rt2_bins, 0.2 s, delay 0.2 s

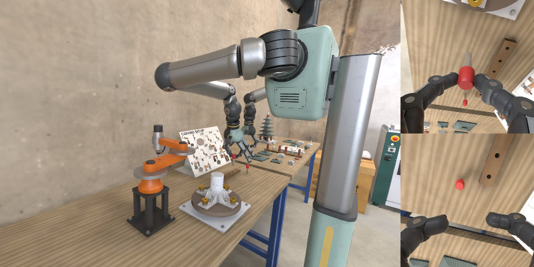R 393 -327 181, 0 0 -100, 93 37 0, 39, tips 0 -29 129, 23 102 129, 0 28 131, -23 103 129. L 309 -6 221, 5 -26 -96, 99 17 0, 15, tips 0 16 145, 23 -83 143, 0 -17 146, -23 -89 140. Base. Camera -125 801 496, 62 -76 -19, -77 -63 4

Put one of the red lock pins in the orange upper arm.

0 128 128 128 128 128 128 176 128 128 128 128 128 128 128 128 128 128 128 128 140 157 147 128 128 128 254 128 128 128 128 128 128 128 128 128 128 128 128 128 128 128
